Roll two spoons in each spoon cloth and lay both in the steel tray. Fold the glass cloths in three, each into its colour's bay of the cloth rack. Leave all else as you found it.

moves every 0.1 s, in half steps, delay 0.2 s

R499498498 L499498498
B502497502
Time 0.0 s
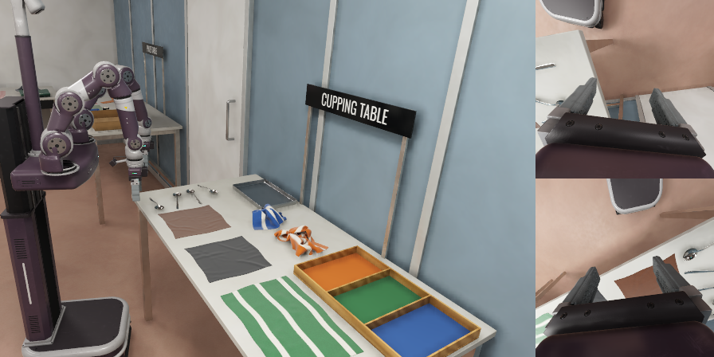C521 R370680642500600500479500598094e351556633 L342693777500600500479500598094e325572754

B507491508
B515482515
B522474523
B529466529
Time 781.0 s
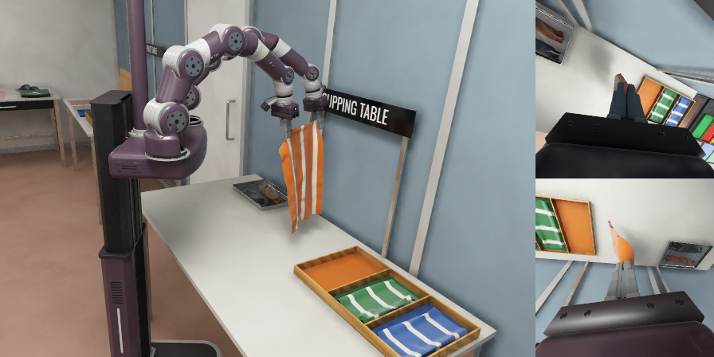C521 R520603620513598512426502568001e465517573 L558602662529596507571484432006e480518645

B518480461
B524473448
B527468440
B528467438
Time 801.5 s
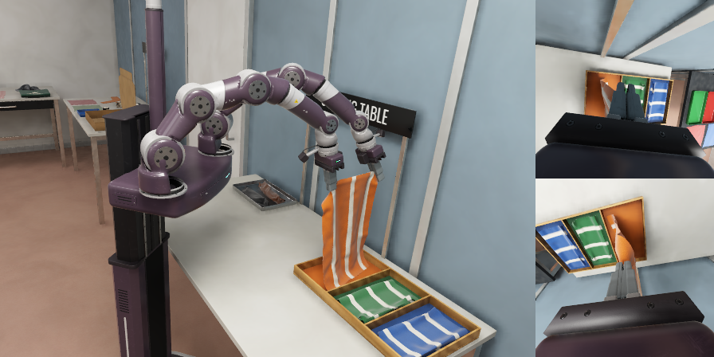C521 R558627564521597509451503587001e486544535 L606628592546589498544475414006e518544598

R506482482 L511484475498500499500
R508484480500500498500 L511486475498500499500
R508484480 L511486475
R506484482500502498500 L509486475498500499500
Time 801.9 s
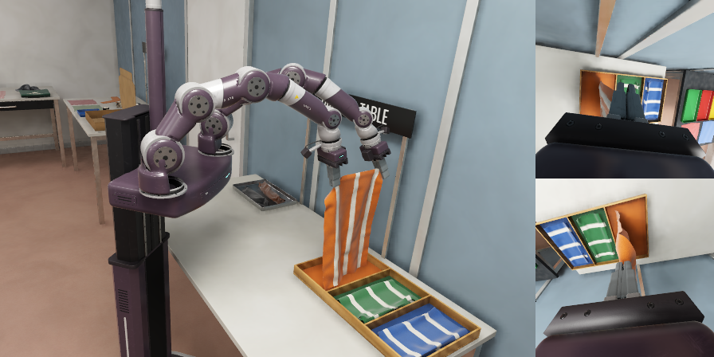C521 R560624560522597509450503587001e486542533 L609625588546589496543474414006e519545596

R505490485 L509488477
R503494487498500499500 L508494480498502499500
R505496486 L508498480
R505498485 L508498480500500498500
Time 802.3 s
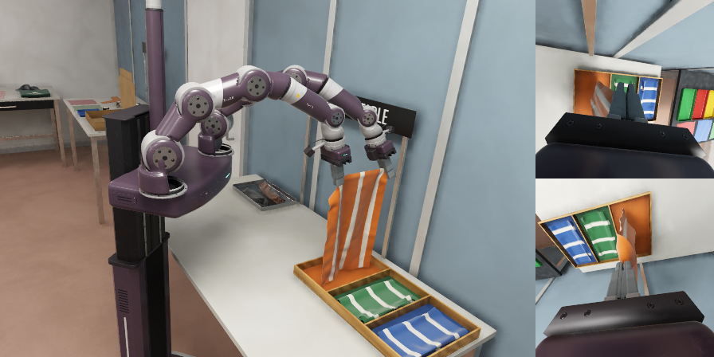C521 R561622557523597508451505587001e487542531 L612623583547588494543472414006e521546594

R505498485 L508496480498500499500
R503496485 L508496480
R503496487 L505498478500500498500
R503498487 L507496478
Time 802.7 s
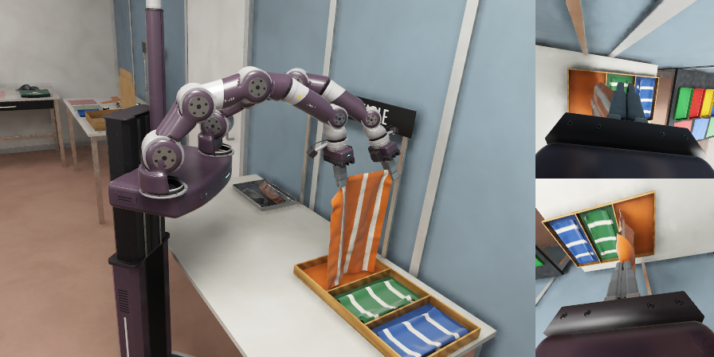C521 R563622554523597508451505587001e487542530 L614623579547588493543471414006e522549592

R503498485 L508496480498500499500
R503498485 L508498482
R503498487498500499500 L507498484498502499500
R502498491 L505498486
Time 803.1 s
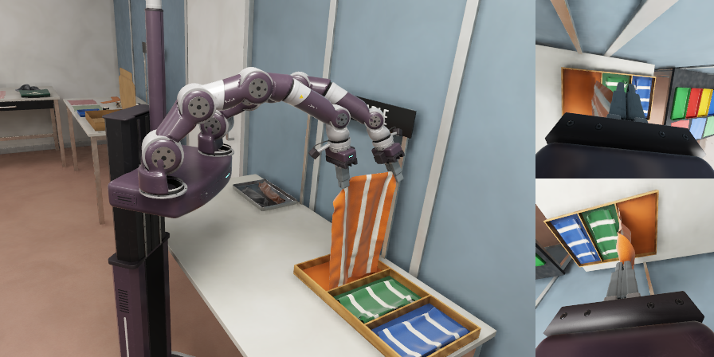C521 R565622551523597508451505587001e488543529 L617623574548588492542470415006e524551590

R499498494 L503496487499500496500
R499498494 L502496489
R498498492 L500496492
L501498494
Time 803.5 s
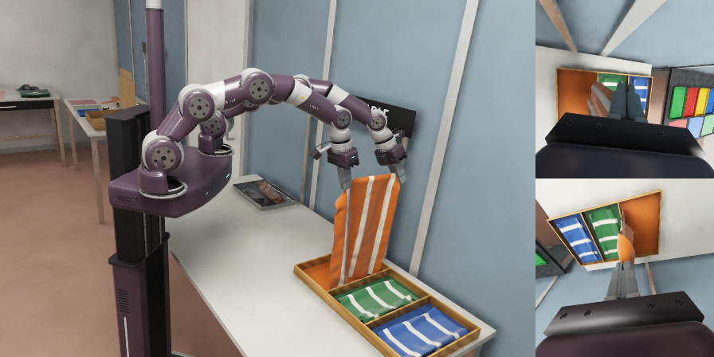C521 R566622550524597507451506587001e489543528 L618623572549587491541468415006e524552589

R497498497 L499498494
R497496497
L497496497
hold
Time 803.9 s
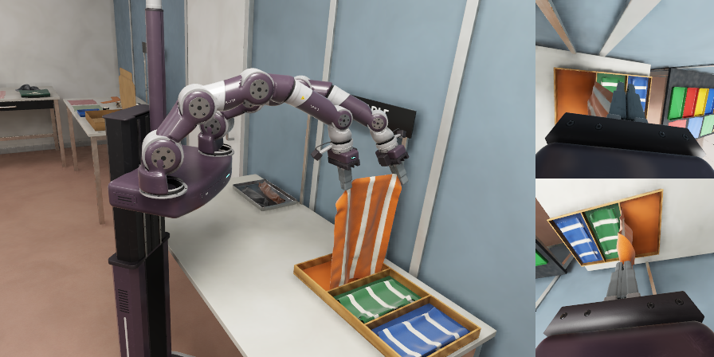C521 R566622549524597507451506587001e489543528 L619623571549587491541468415006e525553589

hold
hold
hold
hold
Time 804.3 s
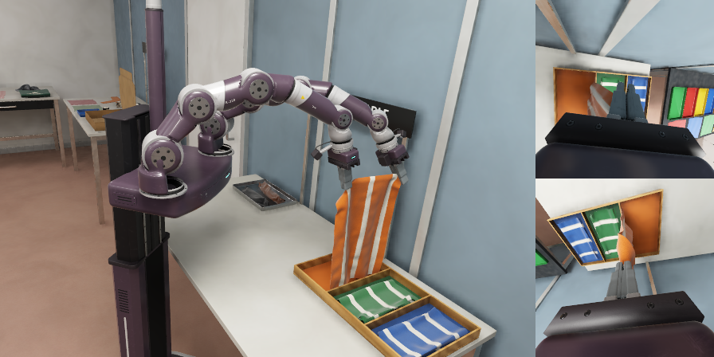C521 R566622549524597507451506587001e489543528 L619623571549587491541468415006e525553589

hold
hold
hold
hold
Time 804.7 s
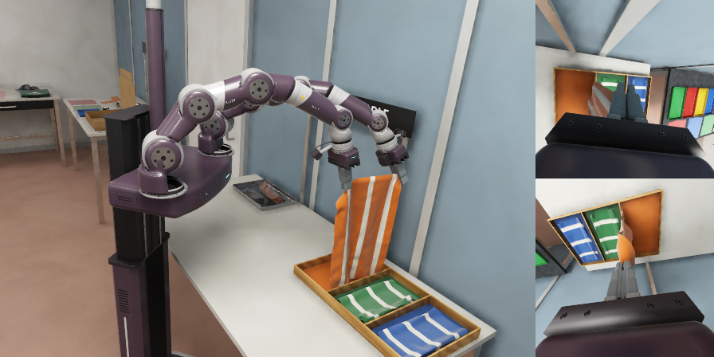C521 R566622549524597507451506587001e489543528 L619623571549587491541468415006e525553589

hold
hold
hold
hold
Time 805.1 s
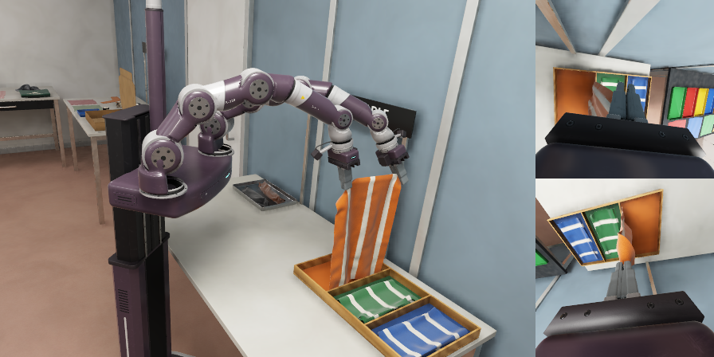C521 R566622549524597507451506587001e489543528 L619623571549587491541468415006e525553589

hold
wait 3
R496502499 L498502499
R496506499 L498506499
R498510499 L498510499
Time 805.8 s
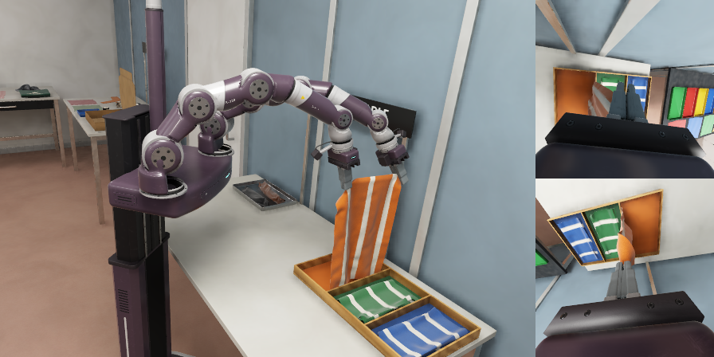C521 R566622549524597507451506587001e489543528 L619624571549587491541468415006e525554588

R497510497 L498510499
R495510497 L498512499
R495512497 L498512499
R496512499 L496510501
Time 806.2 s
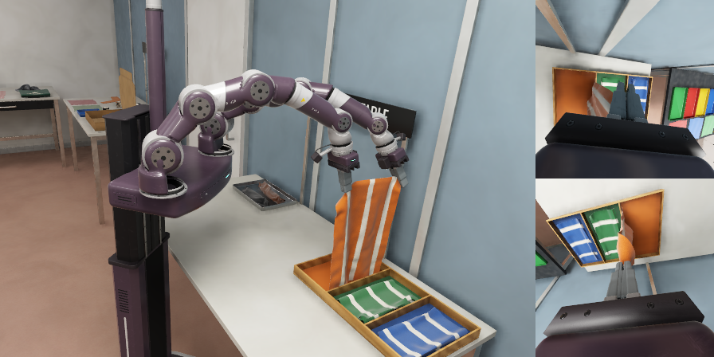C521 R566625549524597507451506587001e489544528 L619627571549587491541468415006e525555588

R496510499 L496508501
R493504504 L493504506
R490500511500502502500 L490502511
R489498513 L487498513
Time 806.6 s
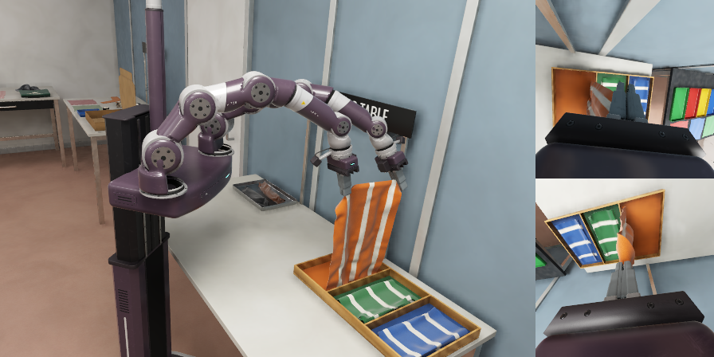C521 R566627550524597507451506587001e490545529 L619629571549587491541468415006e525556589

R488500511 L487498513500500502500
R490500511 L488498511502500501500
R492500510500498502500 L488500511
R490500511 L489500513502500501500
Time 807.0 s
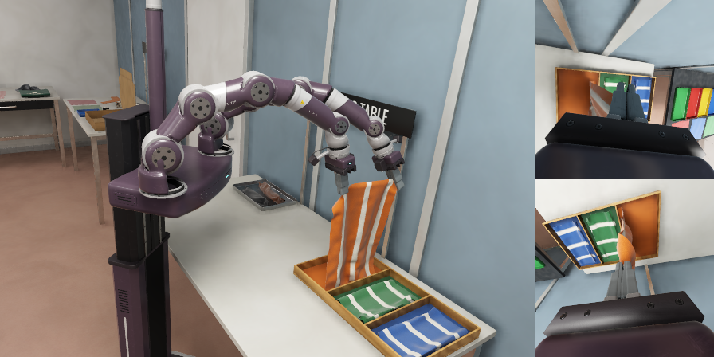C521 R564628553522597507451505587001e489545530 L617629575549587492541469415006e524553590

R488500511 L489498515
R488500511 L489498515
R488500511 L489498513
R488500509502502501500 L489498513502500501500
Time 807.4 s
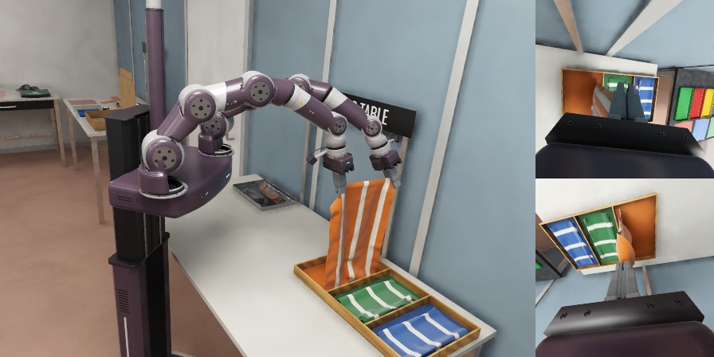C521 R563628555522597507450505587001e489545531 L615630578548587493542470414006e523552592

R490500509 L489500513
R490500509 L489502513
R490500509 L489502515502498501500
R490500511 L489498515
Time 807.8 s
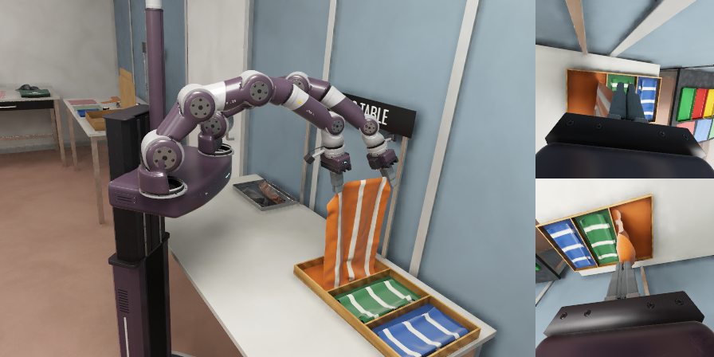C521 R561629558521597508451504587001e488545532 L613630581548588493542471414006e523550593

R490502509 L489500513
R491502506 L489500513
R491502506 L489500513502500501500
R492506508 L489504513
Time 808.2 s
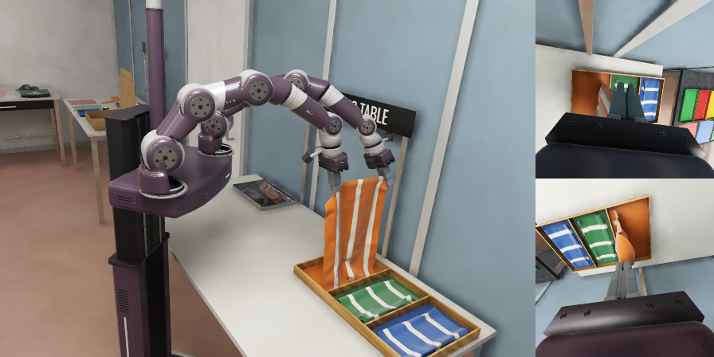C521 R559630560521597508451504587001e488545534 L611631585547588495543472414006e522549594

R492508508500498502500 L487508515
R492510510 L486506518502500501500
R492508510 L486506518
R490508511 L488506517
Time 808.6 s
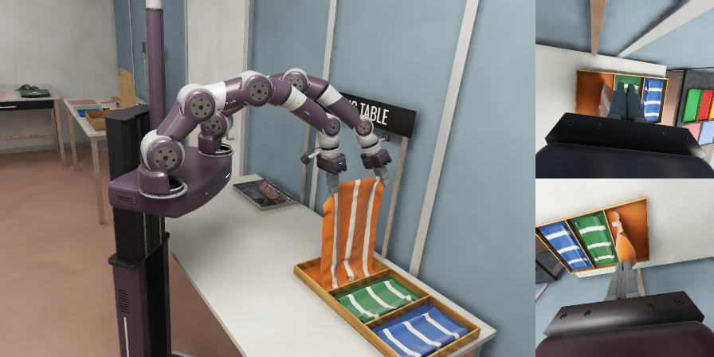C521 R558632562520598508450503587001e488546535 L609633588546588496543473414006e521548596

R490510509500502502500 L487506515502500501500
R490514509 L487512515
R490520509502500500500 L488518517502498501500
R490522509 L488520517
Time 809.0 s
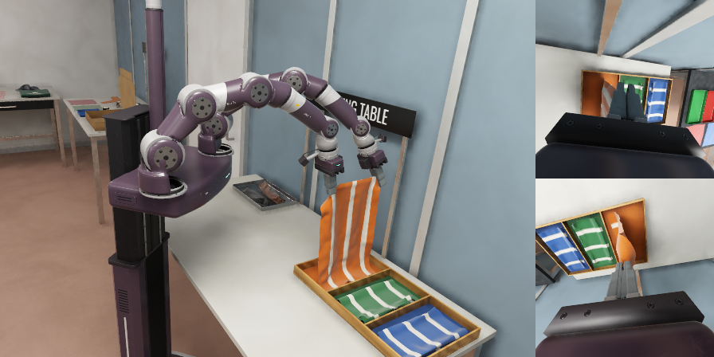C521 R557635565519598508451503587001e488547536 L607635592546589497543475413006e521548598

R492520508 L488518517502500500500
R491516506 L489512513
R493510506 L492508508
hold
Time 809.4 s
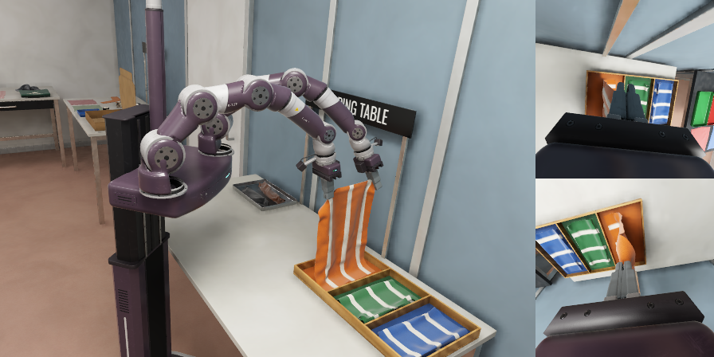C521 R556640567519598508451502587001e488549538 L605640596546589498544476413006e521549599

L496500501
R497498497
hold
hold
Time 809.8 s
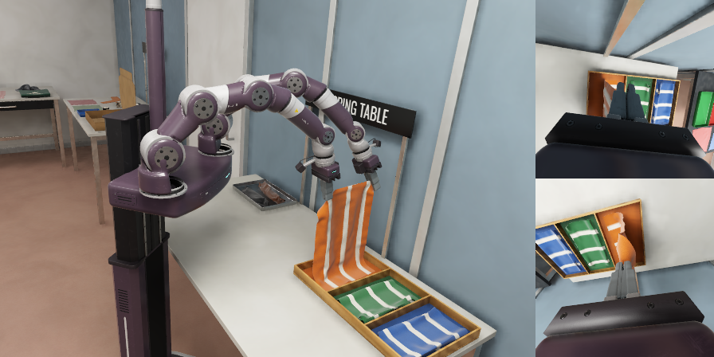C521 R556640568519598509451502587001e489550538 L604640596545589498544476413006e521549600

hold
hold
hold
R494502501 L494500501
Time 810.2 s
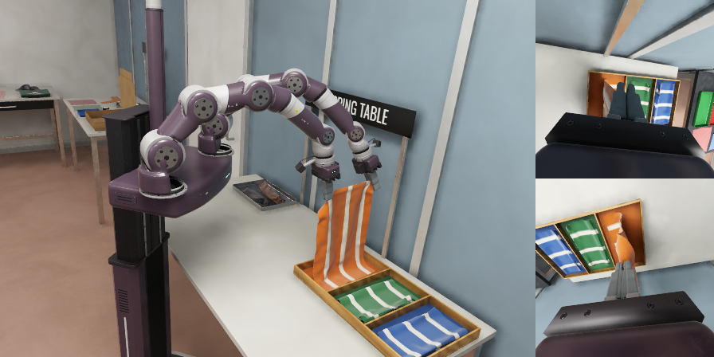C521 R556640568519598509451502587001e489550538 L604640596545589498544476413006e521549600

R493508506500500502500 L491504506
R489514513 L489508515502498501500
R486518518 L487514522
R486522520500500502500 L483518523503500503500
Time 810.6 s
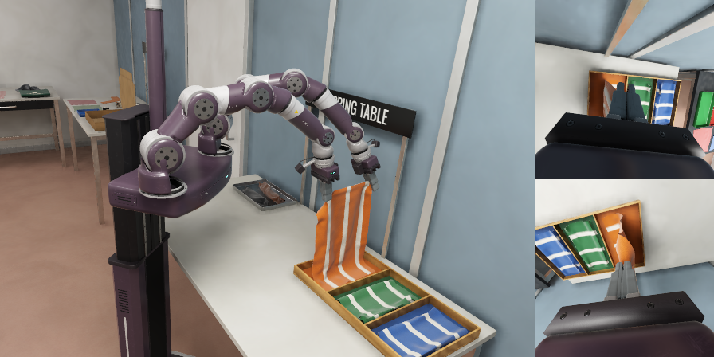C521 R555642569518598509451502587001e489551539 L603642598545589499544477413006e521549600

R486524520 L483516523503500503500
R486524518500500502500 L485518522503500503500
R484524518500500502500 L485518522503500503500
R484524518500500502500 L484516520503500503500
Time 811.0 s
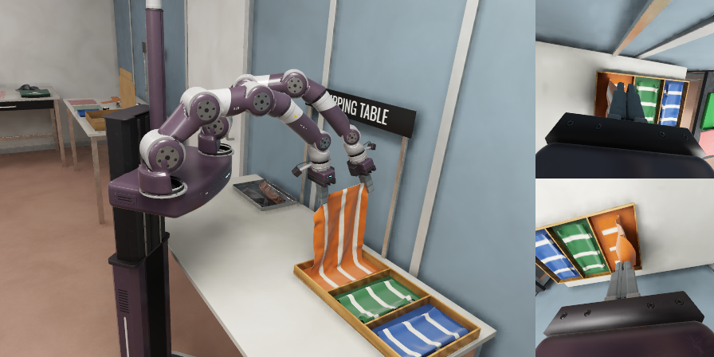C521 R552648574517598509450501587001e489555542 L600646604543590501545479413006e521550603

R486524518500500502500 L486514520
R492520508 L492514510500498502500
R496514499 L498514500
R498514492 L501514494
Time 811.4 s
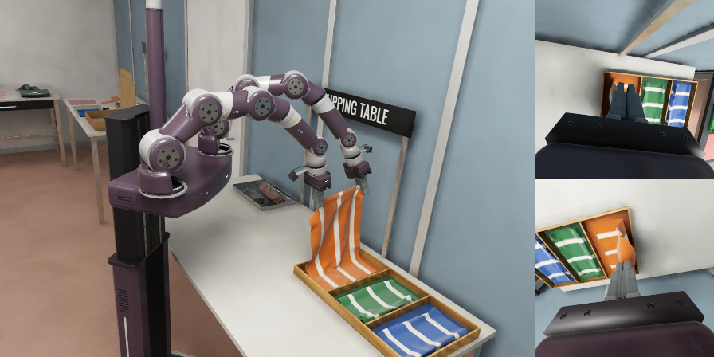C521 R550653578516598509450500587001e490558545 L598650608541591502546481413006e522552605

R500514490 L500514492
R504518483 L505518485500502498500
R507524476 L509524475497502497500
R510526471498500499500 L514528472497500497500
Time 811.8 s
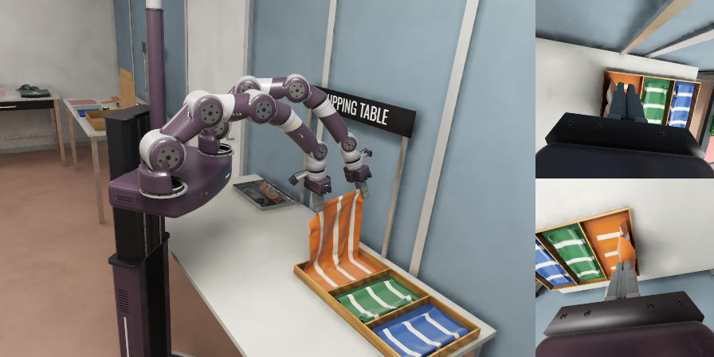C521 R551657576516598509450500587001e491561544 L599655606541591502546481413006e523555604

R512526471 L514528470499500496500
R512526471 L514526472499500496500
R512524471500502498500 L512526473497500497500
R512524471 L512524473497502497500
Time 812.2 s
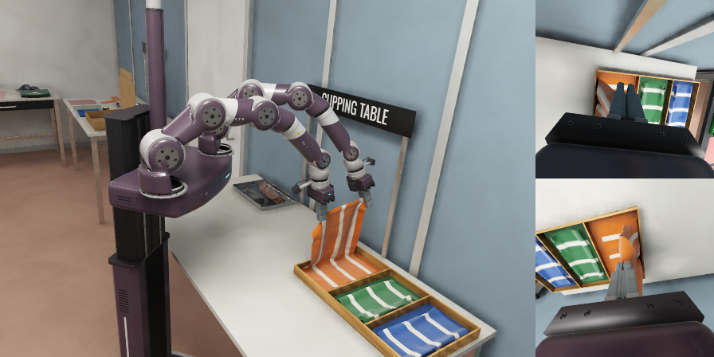C521 R554664570516598508450501587001e494565542 L603662600543590500545479413006e526562601

R512524471500500498500 L511524475497502497500
R512526471500500498500 L511526475497500497500
R510528473 L512526473497500497500
R510526473500500498500 L514526472497502497500
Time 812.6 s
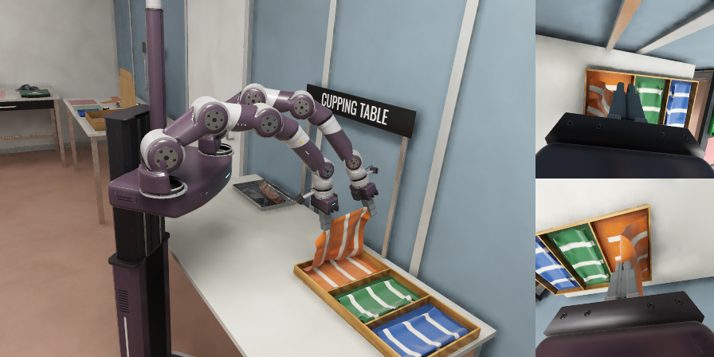C521 R557670564517598508450502587001e497570539 L606668594544590498544476414006e529569598

R512524471 L512526474497500497500
R510526471498502499500 L511526475497500497500
R508526473 L512526473
R508524473499500496500 L514526472497502497500
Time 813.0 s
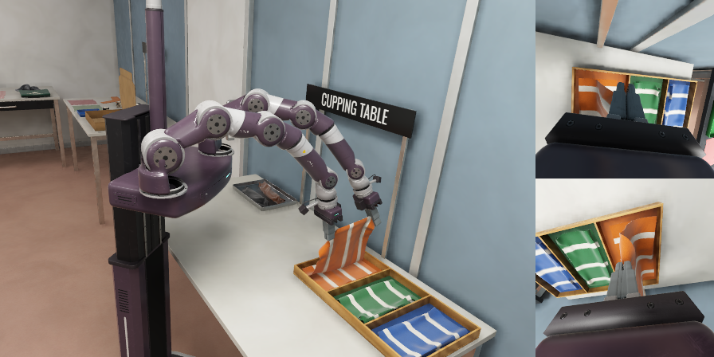C521 R561676559518598507451503587001e499575537 L609675588546589496544474414006e531577595

R509524469 L512524473497500495500
R509524469 L512522473
R510526471498500499500 L512522473497502497500
R512526473 L512524474497502497500
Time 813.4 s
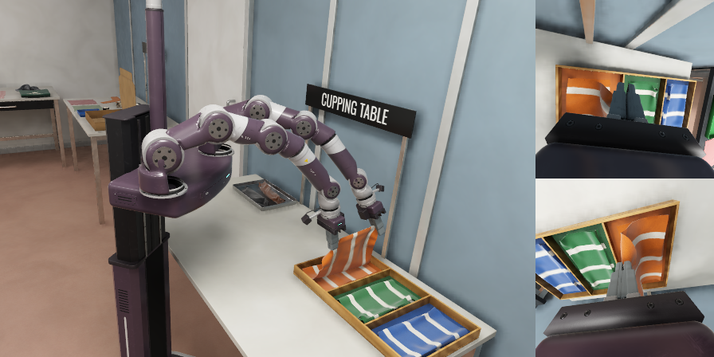C521 R563682553519598507451503587001e501581534 L613681582548588495543471414006e532585592

R512524473 L511524475497500497500
R508518480 L508516482
R503510487 L504508489
R500506492 L501506494
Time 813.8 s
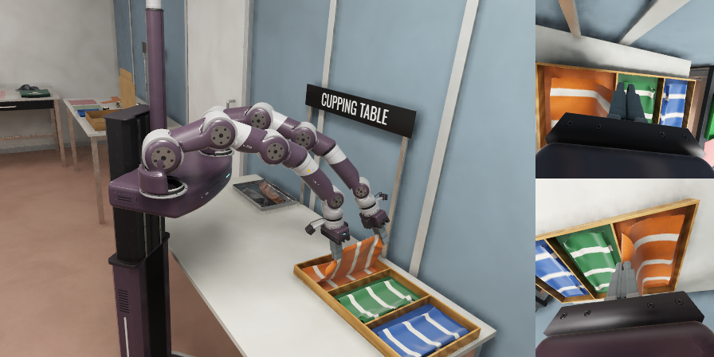C521 R567687548520598506451504587001e503587531 L616686577549587493542469415006e532594590

R500504492 L499504494
hold
R497498497
hold
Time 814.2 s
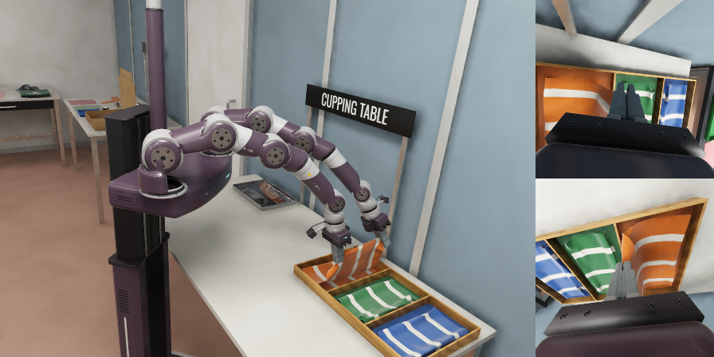C521 R567689547520598506451505587001e503589530 L616688576550587493542469415006e532596590

hold
hold
hold
hold
